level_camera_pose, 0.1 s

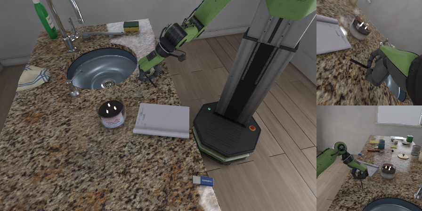R -57 540 578, -11 99 10, -94 -7 -35, 0, tips 18 36 106, 23 53 108, 7 45 63, -10 43 56. Camera 1490, -2 78 62, 100 2 0
R486635395489599510406493465000t500500500i500500500m500500500r500500500

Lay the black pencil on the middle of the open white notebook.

R488633388489599505408492462000t501508496i498492495r500499501
